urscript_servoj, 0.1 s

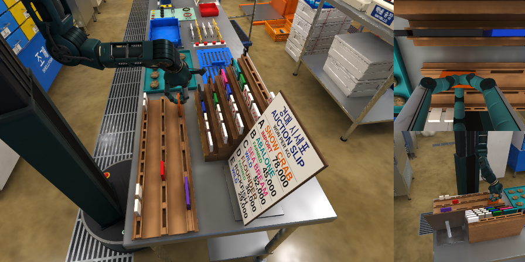R joints 30 -6 98 37 -77 109, 362 -89 875, 0 0 -100, -80 -60 0, 3, tips 0 -7 150, 6 3 151, -13 8 152. Torso joints 843. Base. Camera 115 -682 1411, 31 58 -75, 87 -49 -3
servoj([0.5273, -0.1084, 1.7038, 0.6521, -1.3354, 1.8998])
rq_move(250)
set_thumb([0.000, -0.007, 0.150])
set_index([0.006, 0.003, 0.151])
set_middle([-0.013, 0.008, 0.152])
set_torso([0.843])
set_base([0.000, 0.000, 0.0000])

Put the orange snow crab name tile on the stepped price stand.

servoj([0.5314, -0.0963, 1.8244, 0.6500, -1.4449, 1.9807])
rq_move(244)
set_thumb([0.000, 0.005, 0.142])
set_index([-0.014, -0.008, 0.136])
set_middle([0.011, -0.007, 0.136])
set_base([0.000, 0.000, -0.0001])
